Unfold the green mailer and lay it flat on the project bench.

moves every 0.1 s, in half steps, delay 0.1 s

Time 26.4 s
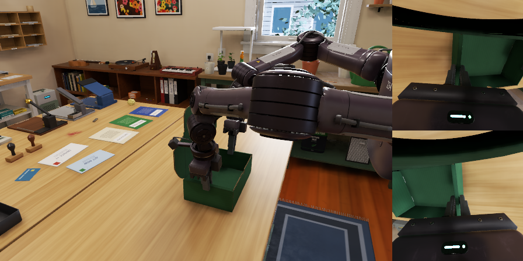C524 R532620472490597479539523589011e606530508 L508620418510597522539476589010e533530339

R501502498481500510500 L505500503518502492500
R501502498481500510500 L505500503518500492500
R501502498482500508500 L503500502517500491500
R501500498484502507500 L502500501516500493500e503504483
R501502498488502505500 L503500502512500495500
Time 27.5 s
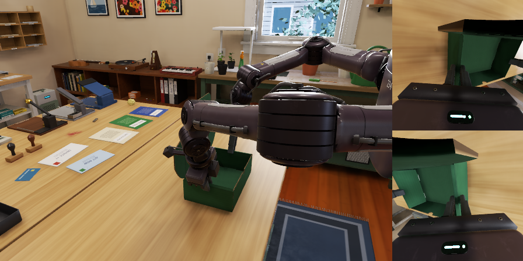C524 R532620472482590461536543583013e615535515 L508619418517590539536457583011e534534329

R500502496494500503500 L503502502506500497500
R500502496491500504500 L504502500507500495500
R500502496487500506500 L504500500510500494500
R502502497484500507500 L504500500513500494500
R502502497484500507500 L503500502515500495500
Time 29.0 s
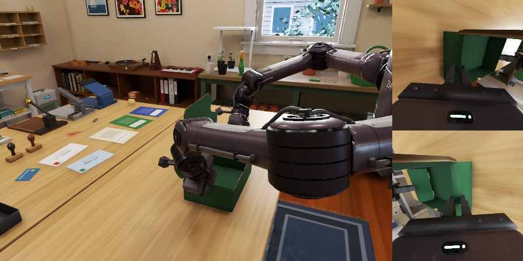C524 R532620472475579444531561573014e622541519 L508619418524580556532439573012e536540321

R500504496497500501510
hold
hold
L503502499
hold
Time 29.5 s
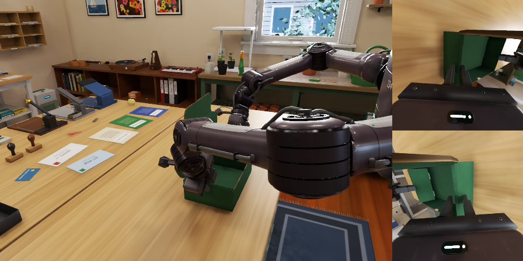C524 R532620472475579444531562572024e622541519 L508619419525579556532439573013e536540321

hold
R503500499
R503500499502500501500
R503500499505500499500
R502500501512500495500
R502502501518500492500 L503502499
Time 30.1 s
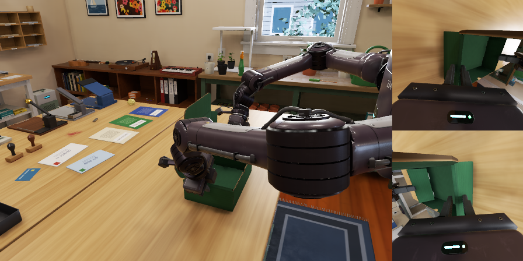C524 R532620472476580446532559574024e622541519 L508619419525579556532439573013e536540321

R503502499522500490500
R504502498529502486500e458462473
R503502499533502487500
R500502500534500485500
R502504501534500485500
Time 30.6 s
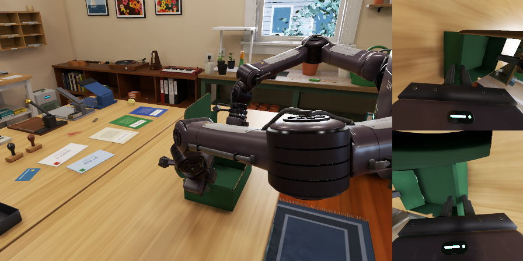C524 R532620472484592465537538584024e613534514 L508619419525579556532439573013e536541321

R503502499534500485500
R503500499534500485500
R502502501534500485500
R502504501533500487500e445476431
R502502501531500486500
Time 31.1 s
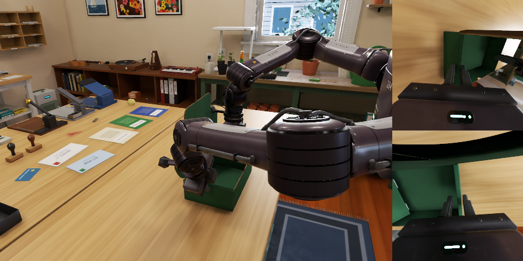C524 R532620472499600499540501591024e599527501 L508619418525579556532439573013e536541321

R502502501529500486500
R503502499527500490500
R504502500523500492500
R504502500517500494500
R503502502513500494500e480494454
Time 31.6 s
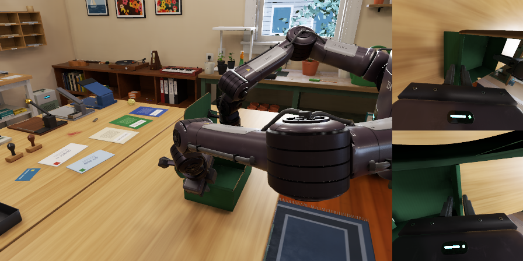C524 R532620472510597524539474588024e588525484 L508619418525579556532439572013e536541321

hold
R502500501503500499500
hold
R503502502500500500476 L503502502500500500490
hold
R503502499
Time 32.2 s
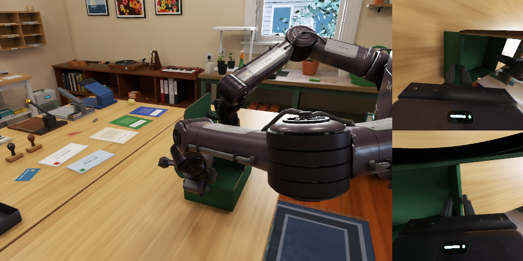C524 R532620472512595529539469587024e585524478 L508619418525579556532439573013e536541321

hold
hold
hold
hold
hold
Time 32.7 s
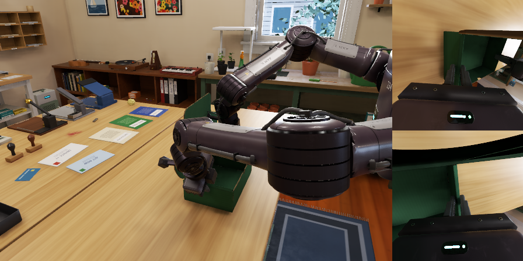C524 R532620472512595529539469587012e585524479 L508619418525580555532440573013e536541321

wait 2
R502502497497500501500
R502502497495500501500
R502502497491500504500
R502502497487500506500
R502504497484500507500
R500502496484500507500
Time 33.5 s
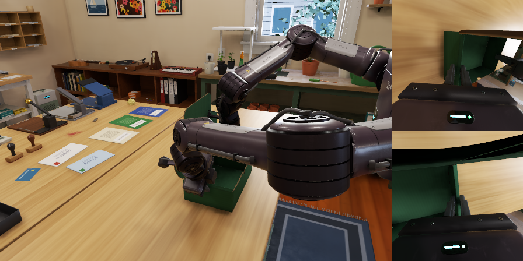C524 R532620472510597523539475589011e588524483 L508619418525580555532439573013e536541321

R500502496484500507500
R500502496482500508500
R500502496482500508500
R500502496482500508500
R500502496482500508500
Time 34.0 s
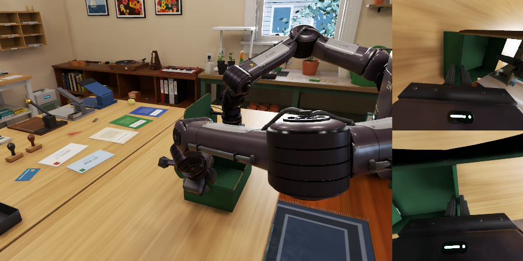C524 R532620472503600508540491591009e594524493 L508619418525580555532440573013e536541321

R500502496483500509500
R500504496483500509500
R500502496481500510500
R502502497481500510500e527504529
R502502497481500510500
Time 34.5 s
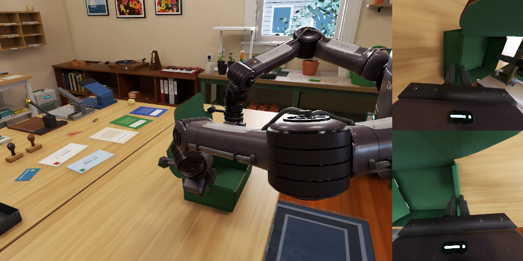C524 R532620472497600493540508591009e600526502 L508619418525580555532439573013e536541321

R502502497481500510500
R502502497482500508500
R502502497483500509500
R501502498484500507500
R499502497490500506500
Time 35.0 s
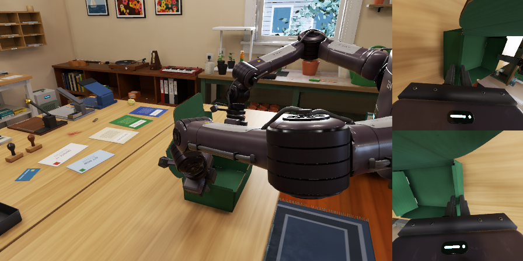C524 R532620472490597479539523589010e608529509 L508619418525580555532439573013e536540321

R499502497494500503500
hold
R500502496496500502500
hold
hold
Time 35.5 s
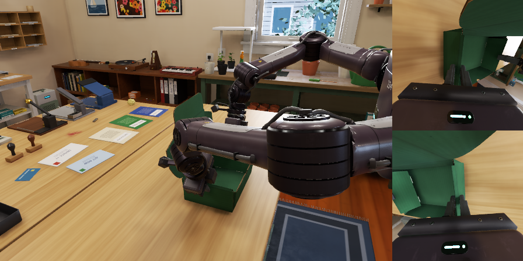C524 R532620472488596473538529587010e609530511 L508619418525580555532439573013e536540321

R502502497494500503500 L503502502504500500500
R501502498490500506500 L503502502505500499500
R501502498487500506500 L503502502506500497500
R501502498487500506500 L503502502508500498500
R501502498484500507500 L503502502509500496500
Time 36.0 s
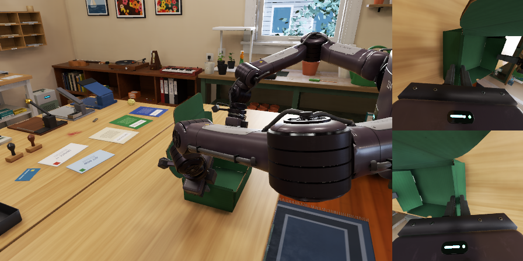C524 R532620472486594468538535586011e612532513 L508619418525578557531438572013e537541320

R501502498481500510500 L502502501511500497500
R501500498475500511500 L502502501512500495500
R501500498474500513500 L502500501512500495500
R501500498472500512500 L502502501515500495500
R501500498471500514500 L502502501515500495500
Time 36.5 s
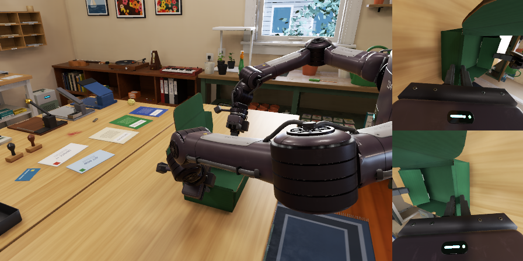C524 R532619472478585452534553578012e619537518 L508619418528572563529431566013e538544318

R501500498471500514500 L502502501515500495500
R501500498474500513500e522520510 L502502501512500495500
R501502498478500510500 L502502501512500495500
R501502498479500509500 L502502501511500497500
R501502498482500508500 L502502501509500496500
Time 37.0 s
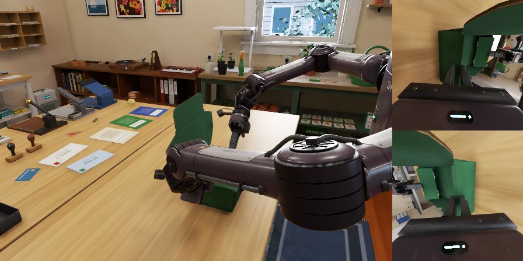C524 R532619472471570435528571564012e626544521 L508619418531564570526423559013e539548315

R501502498485500505500 L503502502508500498500
R501502498488500505500 L503502502505500499500e499498502
R501502498491500504500 L503502502505500499500
hold
hold
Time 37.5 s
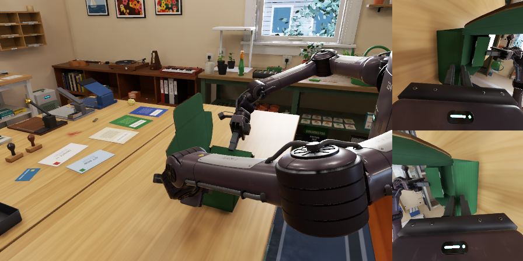C524 R532619472467559426523581554012e629548522 L508619418533559574523419554013e539549315

hold
hold
hold
hold
L503504502500500500488
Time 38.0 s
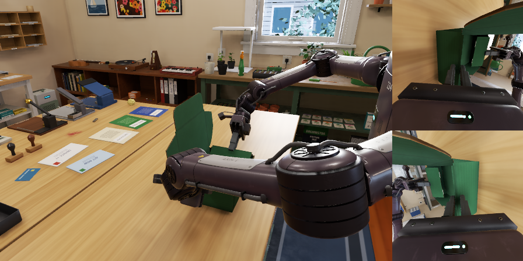C524 R532619472467558426523582553012e629548522 L508619418533558575523418553011e539549315

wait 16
L503502499
hold
hold
hold
hold
hold
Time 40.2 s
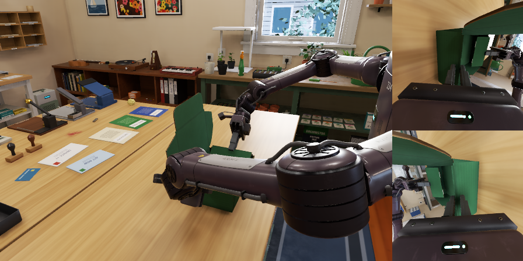C524 R532619472467558426523582553012e629548522 L508619418533558574523419553011e539549315

hold
hold
R501502498497500501518 L501502498500500500519
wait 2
R501502498500500500500
L502500501
hold
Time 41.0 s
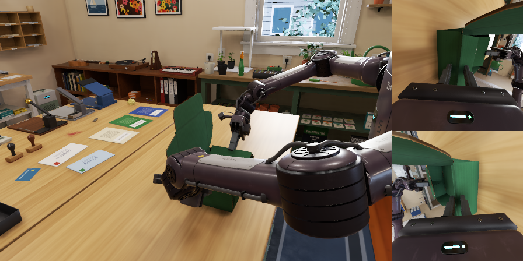C524 R532619472467557425523582553013e629548522 L508619418533558574523419553030e539549315

R501500498499500502505 L502500501500500500505
R503498502500500500500 L502498497
R508492509503500499509 L499494490499500502509
R510488515505500499500 L497488485495500504500
R511488518509500496514 L496484479493500505514
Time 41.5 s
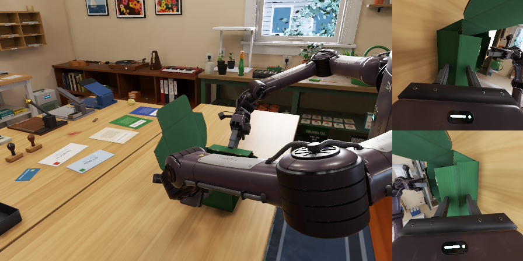C524 R532618472467558425523582553042e630548522 L508618417533558574523419554042e539548314

R514486520510500494500 L496482475491500504500
R515482522512500495515 L495482472488500505514
R512480519513500494500 L495480476485500505500
R509478512516500493509 L498478483484500507509
R509478505517500494500 L501478491484500507500
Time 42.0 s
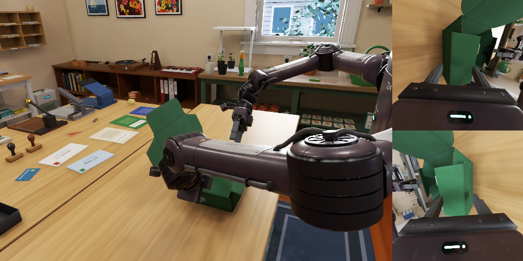C524 R535614478469566431526575560073e632542523 L506613411530566569526425560072e541542312

R507478500518500492508 L502478497482500508509
R505480499518500492500 L505476499482502508500
R504480498518500492508 L504478498482500508507
R504480498517500491500 L504480498482500508500
R504480498517500491506 L504482500482500508506
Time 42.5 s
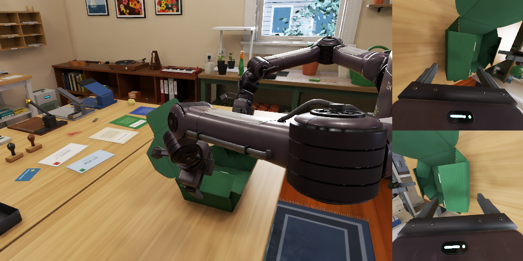C524 R536608479474578443531562572096e630535522 L506607410525578557532438571096e540535314

R505482499516500493500e478466485 L504486500484500507500e494466527
R504486500515500495504 L503488499485500505504
R504488500512500495500 L503488499488500505500
R504492498509500496503 L504492498490500506503
R502494497509500496500 L504494498493502505500
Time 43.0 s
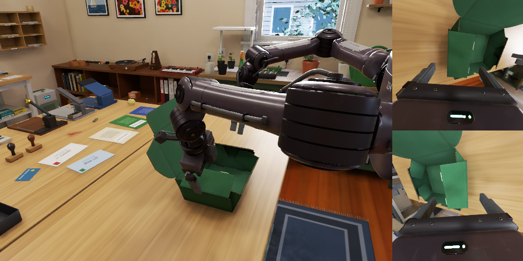C524 R537602479480587455535549580107e626528519 L506602409520587544535452580107e539528319

R504496498509500496500 L503494499494500503500
R501496498 L502496501495500501500
hold
R503502499
hold
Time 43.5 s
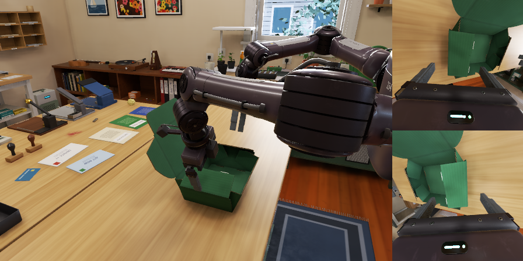C524 R537601479482590461537543583110e624526518 L507600410517591538537458583110e539526321

hold
R501500498503500499500 L503500499497500501500
R500500496506500497500 L503500502494500503500
R499502495509500496500 L504502505490500506500
R498504492512500495500 L506504506488500505500
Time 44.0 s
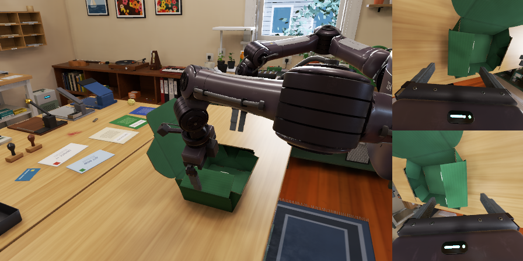C524 R537601479483591463537540584110e623525517 L507600410516592536537460584110e538525322

R498504492515500495500 L505504507487500506500
R496504491516500493500 L504506509484500507500
R494506490518500492500 L504508509482500508500
R494508490520500493500 L503508511481500510500
R496510491521500491500 L503510511481500510500
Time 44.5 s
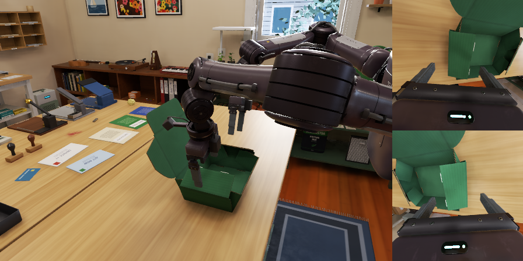C524 R535601477488596474539528588110e615522512 L507601412512596525539473588110e537522331

R495512493519500490500e453478457 L503512511481500510500
R493522492518500492500 L501522510482500508500
R494536494518500492500 L499536509482500508500
R495544497516500493500 L500544507484500507500
R497542498512500495500 L502540504490500506500
